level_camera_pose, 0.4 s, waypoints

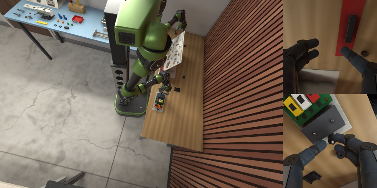R 319 1013 468, -1 100 3, -71 -3 70, 13, tips 0 -15 144, 12 15 145, -12 15 146. L 558 969 1234, 0 100 0, 97 0 -22, 40, tips 0 29 145, 12 -28 146, -12 -28 146. Base. Camera 1069, 10 91 40, 99 -11 0
R580753367499600503429497570013t500500500i500500500m500500500 L639742559500600500597500478040t500500500i500500500m500500500 B500500500

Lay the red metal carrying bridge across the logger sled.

R580748367498600503429496570017t500498500i500501501m500500501 L639742559500600500597500477041i500501501m500501501 B500500501
